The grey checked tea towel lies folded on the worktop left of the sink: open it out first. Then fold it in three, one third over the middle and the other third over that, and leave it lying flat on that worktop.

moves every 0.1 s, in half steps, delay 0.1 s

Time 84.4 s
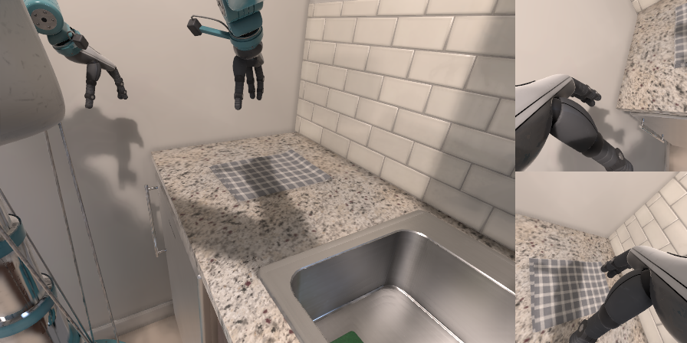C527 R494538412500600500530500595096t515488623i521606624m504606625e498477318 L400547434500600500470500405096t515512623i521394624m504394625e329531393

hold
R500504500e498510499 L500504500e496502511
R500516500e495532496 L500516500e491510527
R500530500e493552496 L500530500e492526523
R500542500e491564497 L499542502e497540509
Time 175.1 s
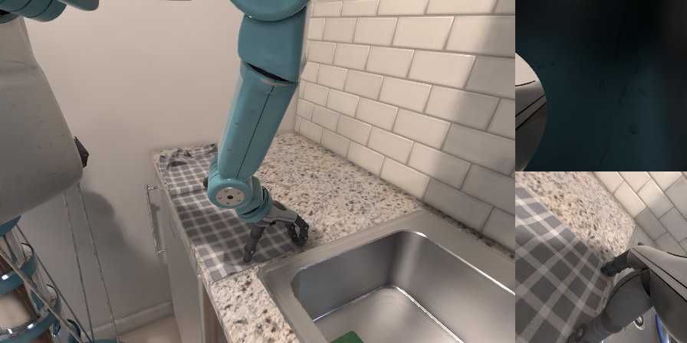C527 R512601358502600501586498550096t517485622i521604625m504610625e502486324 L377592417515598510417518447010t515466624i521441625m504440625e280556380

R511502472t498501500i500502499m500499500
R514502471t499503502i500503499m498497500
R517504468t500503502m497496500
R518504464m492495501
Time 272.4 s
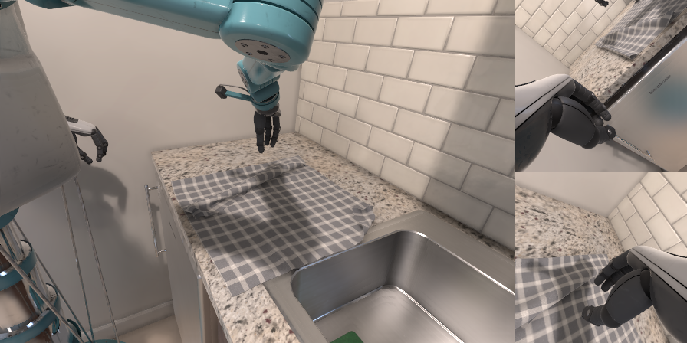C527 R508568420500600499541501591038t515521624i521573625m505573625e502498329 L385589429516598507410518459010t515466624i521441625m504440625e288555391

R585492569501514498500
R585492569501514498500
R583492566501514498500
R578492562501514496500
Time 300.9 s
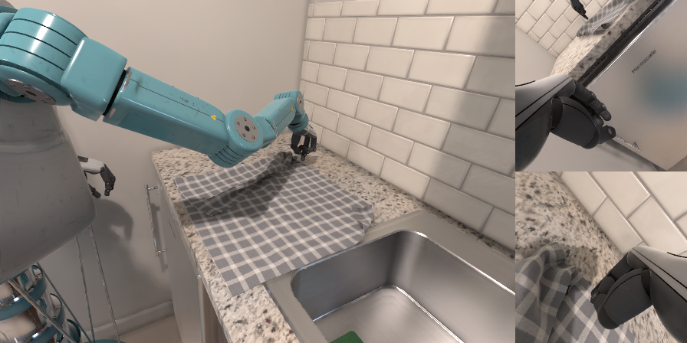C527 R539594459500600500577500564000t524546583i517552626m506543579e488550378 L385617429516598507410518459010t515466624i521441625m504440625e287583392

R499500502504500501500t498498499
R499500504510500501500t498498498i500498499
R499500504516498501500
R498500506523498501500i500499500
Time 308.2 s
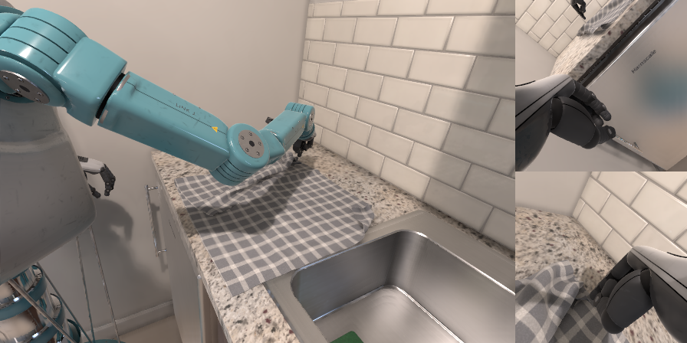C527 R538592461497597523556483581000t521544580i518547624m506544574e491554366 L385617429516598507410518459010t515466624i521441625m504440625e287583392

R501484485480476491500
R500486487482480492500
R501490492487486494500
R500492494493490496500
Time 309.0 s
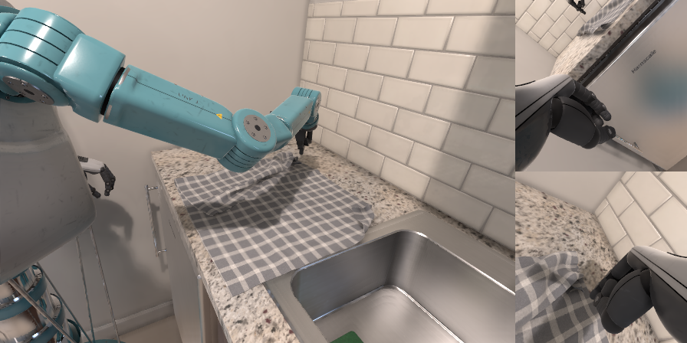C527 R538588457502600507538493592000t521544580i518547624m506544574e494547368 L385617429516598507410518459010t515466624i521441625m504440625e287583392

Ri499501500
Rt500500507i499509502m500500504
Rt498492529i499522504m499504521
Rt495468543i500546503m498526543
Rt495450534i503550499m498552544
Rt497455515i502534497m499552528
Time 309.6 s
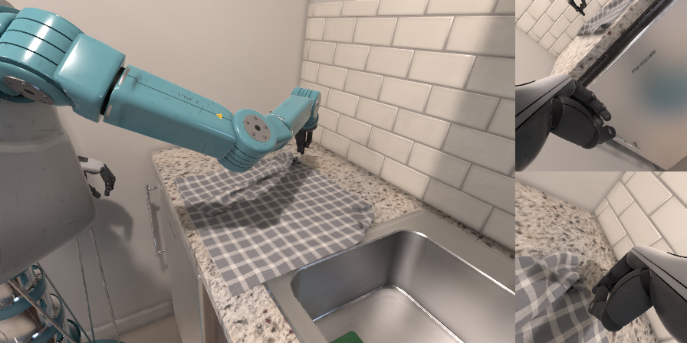C527 R538588457502600507539493592006t519536609i517567629m505548598e494548369 L385617429516598507410518459010t515466624i521441625m504440625e287583392

Rt499472500i502514497
Rt499488498i502509497m500516500
Rt499494499m500510500
Rt500497500
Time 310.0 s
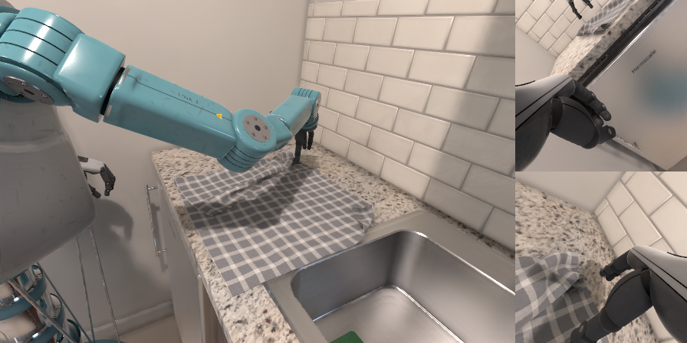C527 R538588457502600507539493592093t515491623i519598626m504600626e494548369 L385617429516598507410518459010t515466624i521441625m504440625e287583392

Ri501506498m500503500
hold
Rt500510502i501497500m500494500
Rt500515501i500491500m500489499
Rt500515501i500491500m500489500
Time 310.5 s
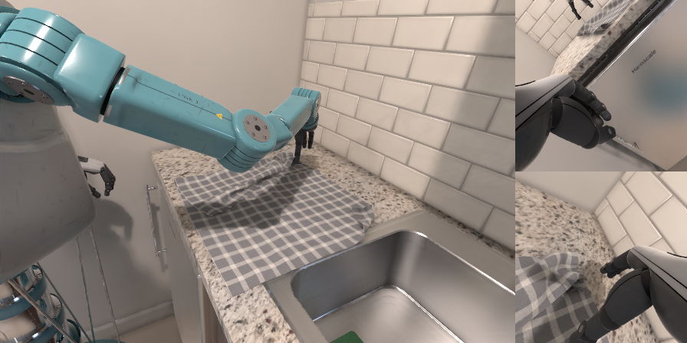C527 R538588457502600507539493592096t515490624i521601626m504605626e494548369 L385617429516598507410518459010t515466624i521441625m504440625e287583392

Rt500510500m500489500
Rt500511500i500493499m500488500
Rt500512500i500491500m500488500
Rt500511500i500490500m500488500
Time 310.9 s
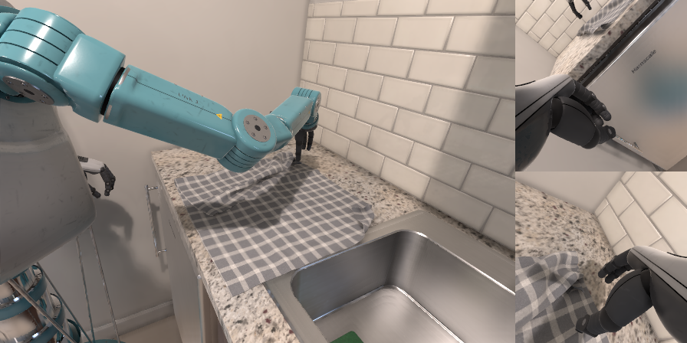C527 R538588457502600507539493592072t515505625i521592626m504592625e494548369 L385617429516598507410518459010t515466624i521441625m504440625e287583392

Rt500510500i500489500m500488500
Rt500508500i500489500m500489500
Rt500502500i500495500m500495500
Rt500502500i500495500m500497500
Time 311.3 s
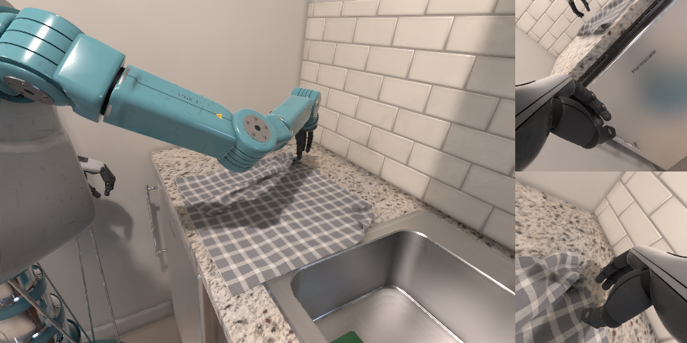C527 R538588457502600507539493592041t515520625i521577626m504575625e494548369 L385617429516598507410518459010t515466624i521441625m504440625e287583392

Rt500502499i500497499
Rt500508498i500493498m500496499
Rt500501500i500498500m500499500
Rt500504500i500497500m500498500
Rt500497501i500502501m500501500
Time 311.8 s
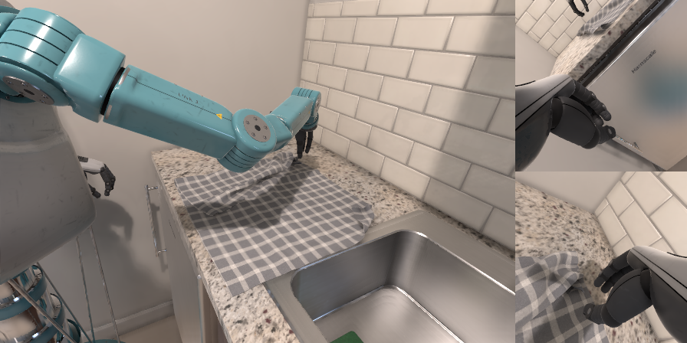C527 R538588457502600507539493592031t515524624i521570625m504570625e494548369 L385617429516598507410518459010t515466624i521441625m504440625e287583392

Rm500501500
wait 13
R498502499498500499500
R497502501497502497500
R496504507493506496500
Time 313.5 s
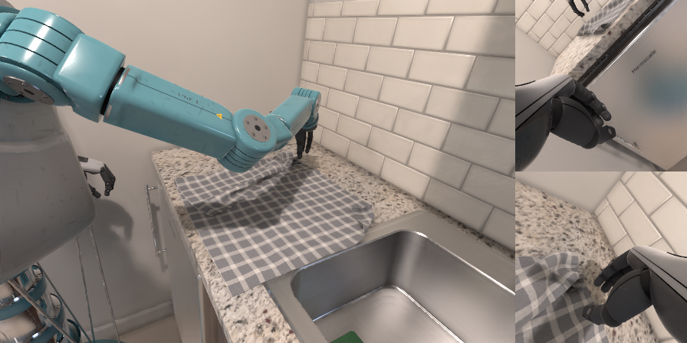C527 R538588457503600506539493592034t515523625i521571625m504571625e494548369 L385617429516598507410518459010t515466624i521441625m504440625e287583392

R494508511487510494500
R494510513485514493500
R494510513486514491500
R494510511488512492500
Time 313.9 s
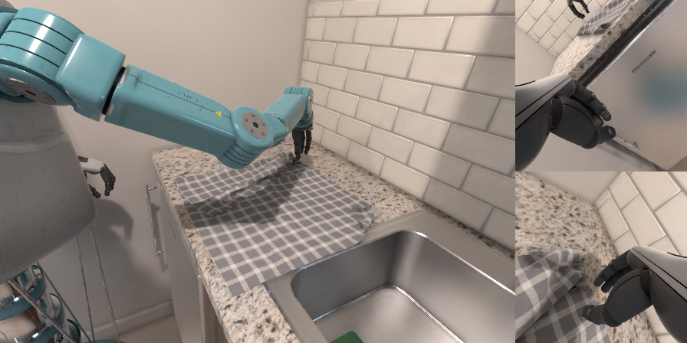C527 R537590458507600499545498590034t515522625i521571625m504571625e493547372 L385617429516598507410518459010t515466624i521441625m504440625e287583392

R495508509491508495500
R497504503493504496500
hold
hold
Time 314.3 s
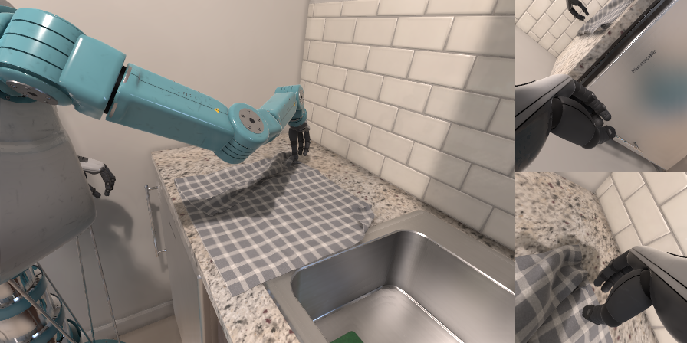C527 R536591460511599491550502586034t515522625i521571625m504571625e491547377 L385617429516598507410518459010t515466624i521441625m504440625e287583392

R500500500
hold
R499506504
R496518507501502503500
R495526509
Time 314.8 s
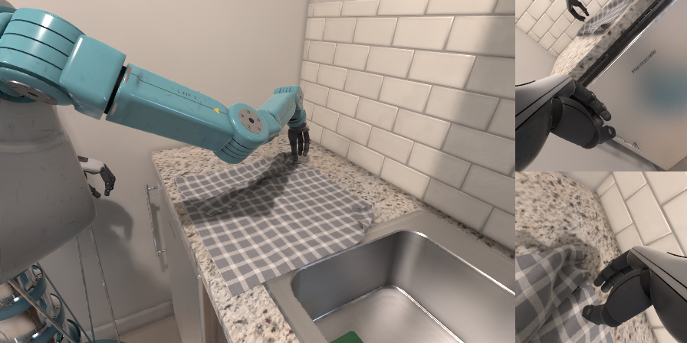C527 R536592460511599490550503586034t515522625i521571625m504571625e491547377 L385617429516598507410518459010t515466624i521441625m504440625e287583392

R495528509
R496528507
R497524503
R498518499
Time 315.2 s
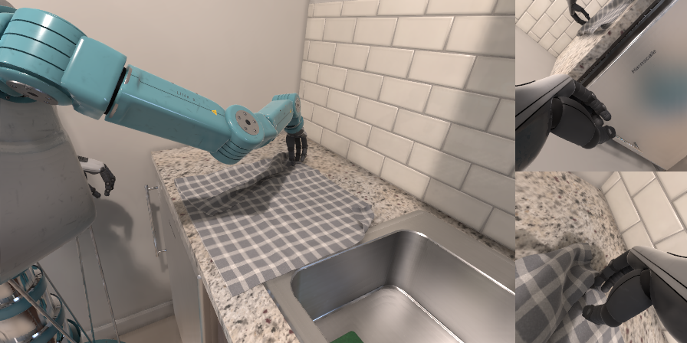C527 R535598462510599491551503586034t515522625i521571625m504571625e489549379 L385617429516598507410518459010t515466624i521441625m504440625e287583392

hold
R500502500
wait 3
R500502500
hold
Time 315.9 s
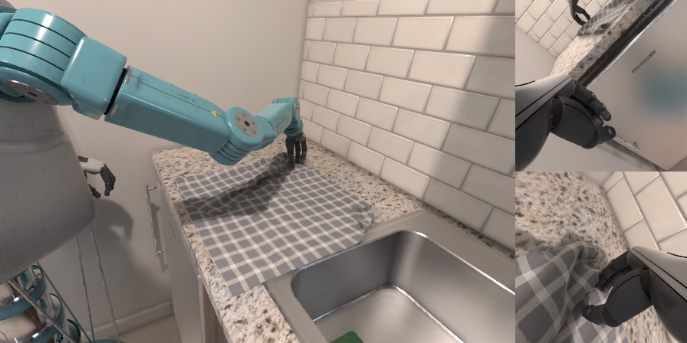C527 R535600461510599491551503586034t515522625i521571625m504571625e488549379 L385617429516598507410518459010t515466624i521441625m504440625e287583392

R500502500
R500502500
R500502500
hold
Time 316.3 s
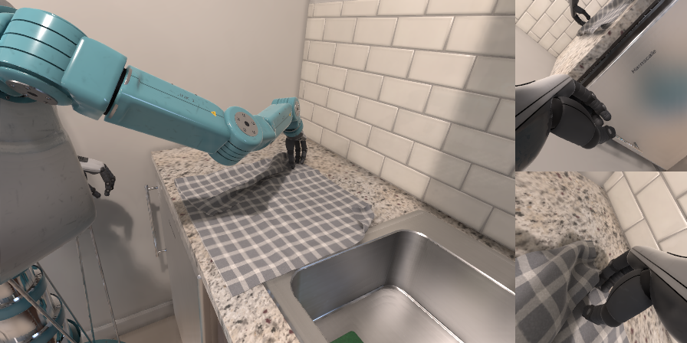C527 R535600462510599491551503586034t515522625i521571625m504571625e488549379 L385617429516598507410518459010t515466624i521441625m504440625e287583392

hold
hold
hold
R500502500
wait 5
Ri501501500
R500502500
hold
R500502500
hold
hold
hold
Ri500501500
hold
hold
R497502501500512500500
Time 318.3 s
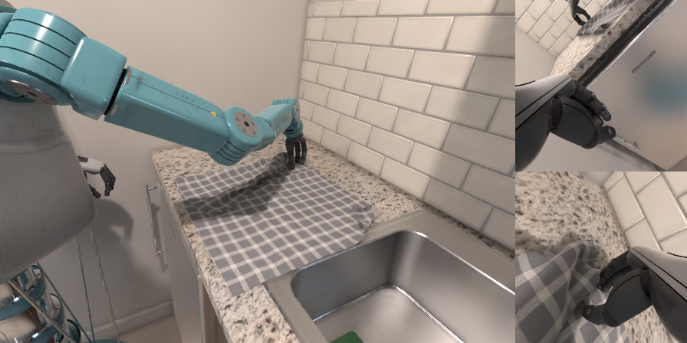C527 R535601461510599491551503586034t515522625i521571625m504571625e488550379 L385617429516598507410518459010t515466624i521441625m504440625e287583392

R495500503500526500500
R494500504498532499500
R494500504498536499500
R494500504500538500500
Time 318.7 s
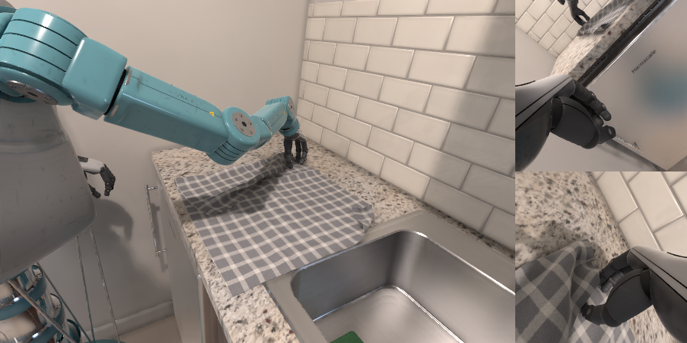C527 R534600462509599489566503575035t515522625i521572625m504571625e486550381 L385617429516598507410518459010t515466624i521441625m504440625e287583392

R494500504500536500500i499500500
R494502506498536499500
R496502507499536497500
R496500507501536498500
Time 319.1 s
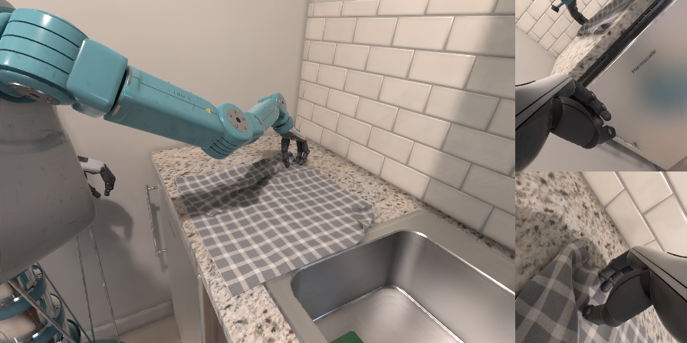C527 R533600463505599487584503555035t515522625i520572625m504572625e483550387 L385617429516598507410518459010t515466624i521441625m504440625e287583392

R496500505500536500500
R496500505500534500500
R496500505498530499500i501500501
R497500503498518499500
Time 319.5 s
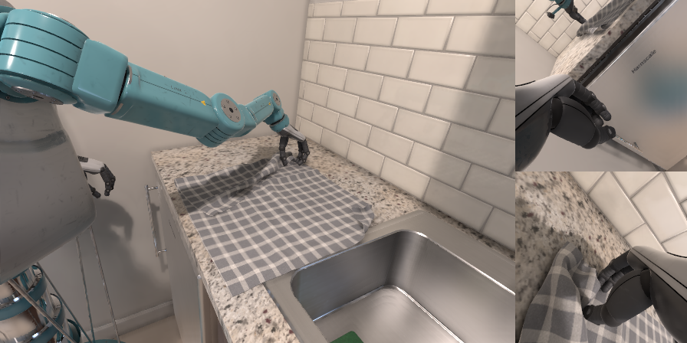C527 R532600464502599486594503534035t515522625i520572625m504572625e478546395 L385617429516598507410518459010t515466624i521441625m504440625e287583392

Ri501499500
hold
hold
hold
hold
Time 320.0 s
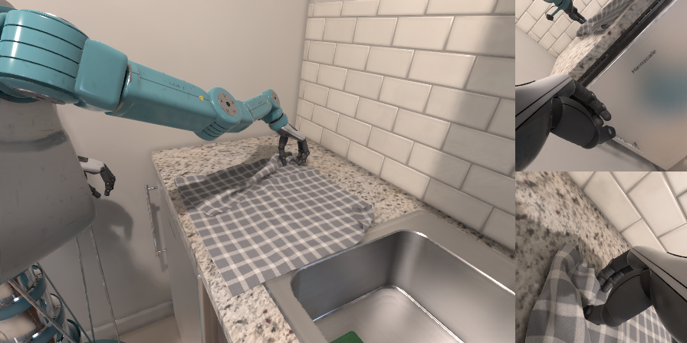C527 R531600464502599485596502527034t515522625i521571625m504572625e476544398 L385617429516598507410518459010t515466624i521441625m504440625e287583392

hold
R503490497504496501500
R505478491506492502500
R506472487505484504500
R505474491505478504500
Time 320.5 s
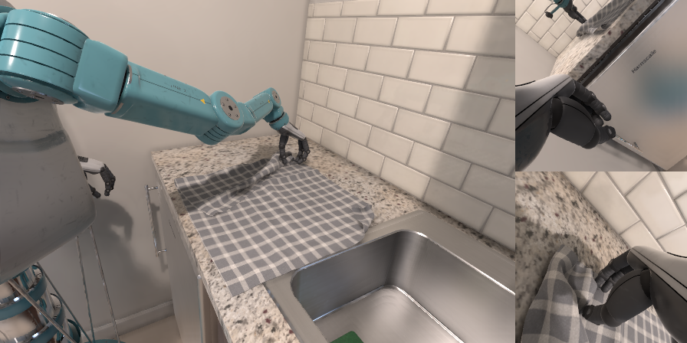C527 R532598464501599488595502530034t515522625i522571625m504572625e478546395 L384617429516598507410518459010t515466624i521441625m504440625e287583392

R503478497508472503500
R500484500508468503500
R500488500506464502500
R499490502505462504500
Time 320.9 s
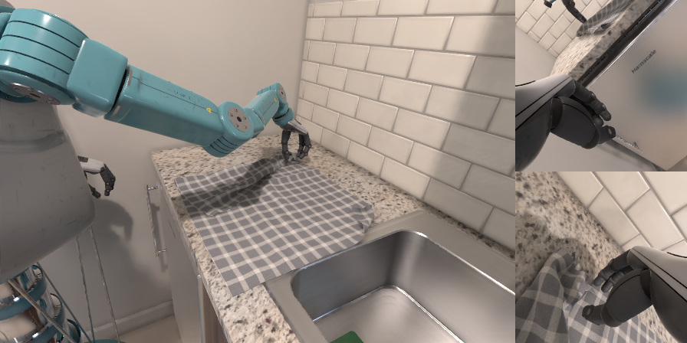C527 R532594463501600492589502545034t515522625i522571625m504572625e484549386 L384617429516598507410518459010t515466624i521441625m504440625e287583392

R499490504505462504500
R499490502506464502500
R499488502506464502500
R497490501505464504500
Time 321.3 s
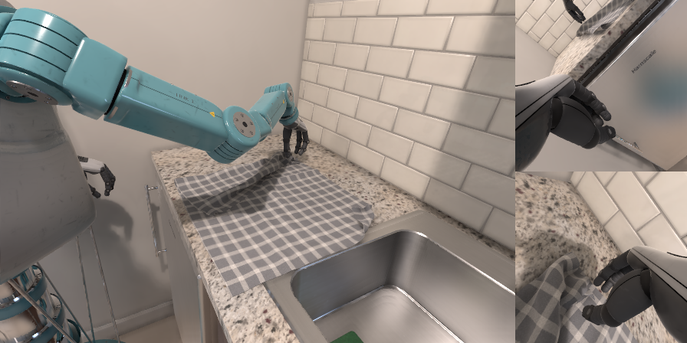C527 R532591463501600496571502570034t515522625i522571625m504572625e487550381 L385617429516598507410518459010t515466624i521441625m504440625e287583392

R499492502505464504500
R499496504504462501500
R499496504504462501500
R497498503502464501500
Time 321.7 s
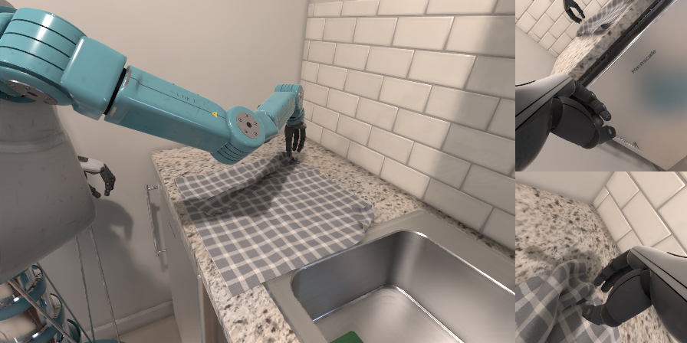C527 R532590464500600500550500587034t515522625i522571625m504572625e489548378 L385617429516598507410518459010t515466624i521441625m504440625e287583392

R497500503500464500500
R496500505500462500500
R497500503500462500500
R499500504500462500500
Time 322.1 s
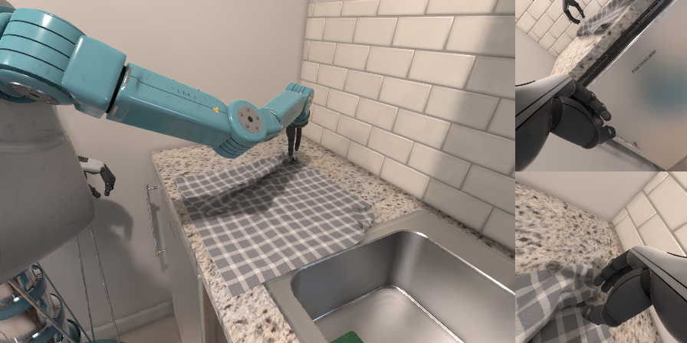C527 R531589465500600501524499597034t515522625i522571625m504572625e490546380 L385617429516598507410518459010t515466624i521441625m504440625e287583392

R499500504498462499500
R496500505498464499500
R497500503500466500500
R497500503500474500500e482420559
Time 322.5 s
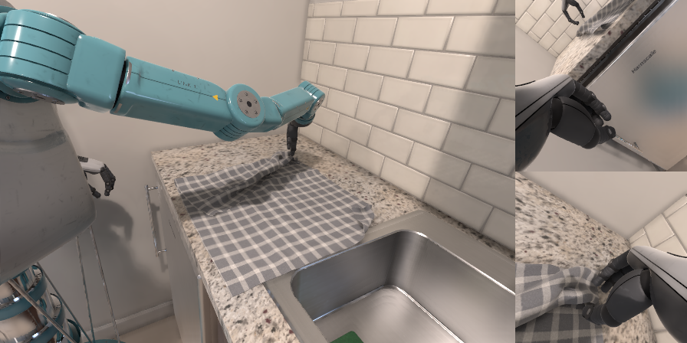C527 R531589466500600500497500600034t515522625i522571625m504572625e488538388 L385617429516598507410518459010t515466624i521441625m504440625e287583392

R496500501500486500500e486438542
hold
R499502496498498499500
hold
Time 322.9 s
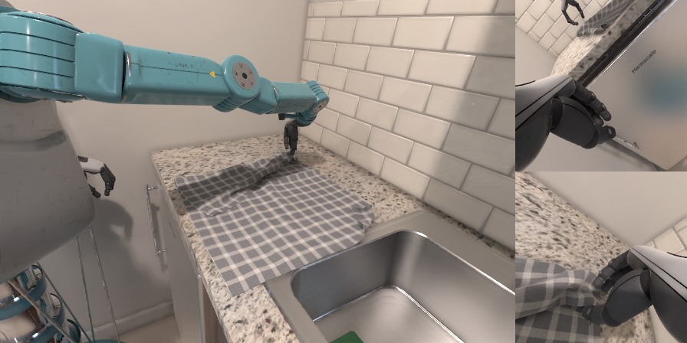C527 R530589466499600501485499599034t515522625i522571625m504572625e486527396 L384617429516598507410518459010t515466624i521441625m504440625e287583392

R500500500
hold
hold
R500506500504494495500e508540475
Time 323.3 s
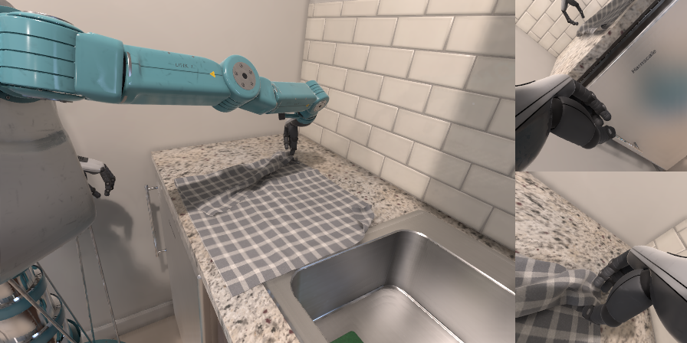C527 R530589466500600500484500599034t515522625i522571625m504572625e486527396 L384617429516598507410518459010t515466624i521441625m504440625e287583392

R498514499506488487500
R499520497510482482500
R496524499513476481500
R497526501511478480500
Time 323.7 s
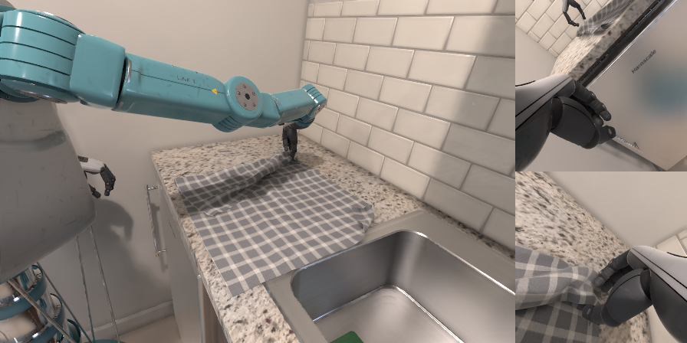C527 R530592466507600504476498597034t515522625i522571625m504572625e488538389 L385617429516598507410518459010t515466624i521441625m504440625e287583392

R497530501510482484500
R499528502505490491500
R499526502
R499516502
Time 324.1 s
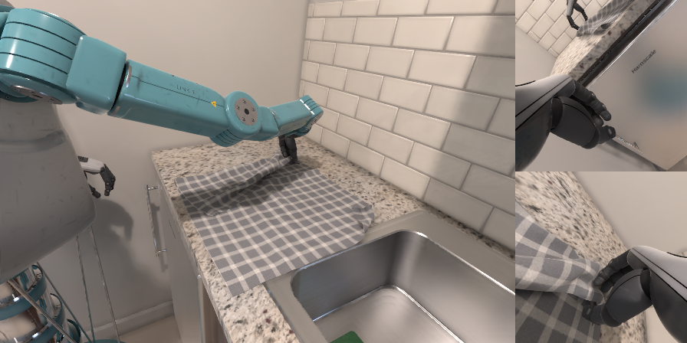C527 R530598466517598512464495593034t515522625i522571625m504572625e487543386 L385617429516598507410518459010t515466624i521441625m504440625e287583392

hold
hold
Rt500503500i500497500m500497500
Rt500506500i500495500m500495500
Ri500495500m500495500
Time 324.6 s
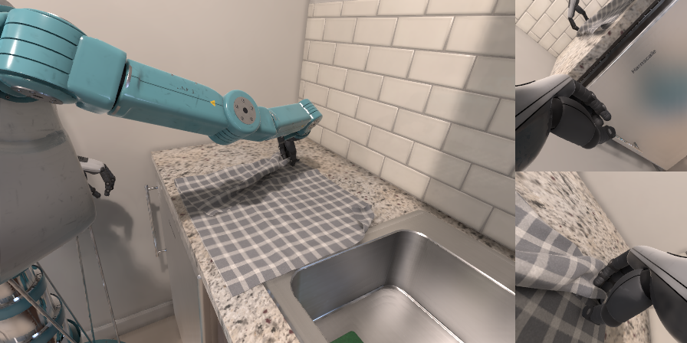C527 R530600467517598512464495593033t515523625i522570625m504571625e486543388 L385617429516598507410518459010t515466624i521441625m504440625e287583392

Rt500505500i500495500m500495500
Rt500505500i500495500m500495500
Ri500495500m500495500
Rt500504500i500494500m500495500
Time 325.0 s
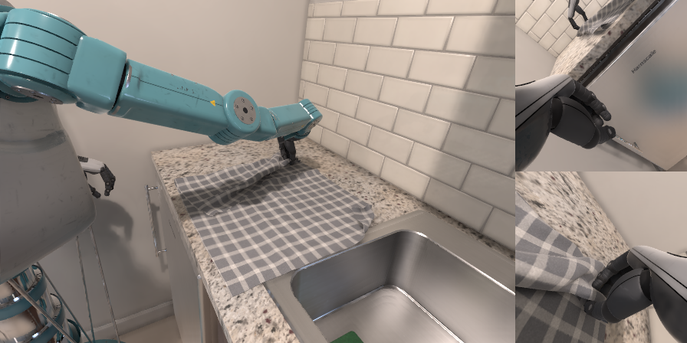C527 R530600467517598512464495593020t516529625i522564626m504565625e486543388 L385617429516598507410518459010t515466624i521441625m504440625e287583392

Rt499505500i500494500m500495500
Rt499505500i500494500m500495500
Rt500506500i499493500m500495500
Rt501507499i499492499m500495500
